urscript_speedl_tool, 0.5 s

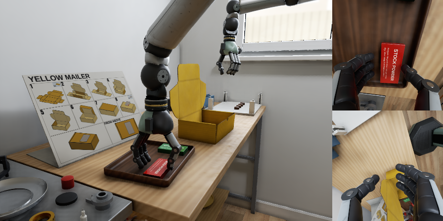R 307 43 1203, -8 99 -12, 63 -4 -78, 36, tips 0 -27 145, 23 26 146, 0 26 147, -23 26 146. L -27 265 598, 0 100 -1, 93 0 -37, 59, tips 0 39 145, 23 -37 147, 0 -38 147, -23 -37 147. Base. Camera 1138, 0 20 98, 100 1 0

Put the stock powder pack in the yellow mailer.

speedl(in_tool([0.000, 0.000, 0.000, 0.00, 0.00, 0.00]), a=5) # right
rq_move(183) # right
set_thumb([0.000, 0.000, 0.000]) # right
set_index([0.000, 0.000, 0.000]) # right
set_middle([0.000, 0.000, 0.000]) # right
set_ring([0.000, 0.000, 0.000]) # right
speedl(in_tool([0.000, 0.006, 0.015, 0.00, 0.00, 0.00]), a=5) # left
rq_move(135) # left
set_thumb([0.000, 0.000, 0.000]) # left
set_index([0.000, 0.000, 0.000]) # left
set_middle([0.000, 0.000, 0.000]) # left
set_ring([0.000, 0.000, 0.000]) # left
set_base([0.000, 0.000, 0.000])
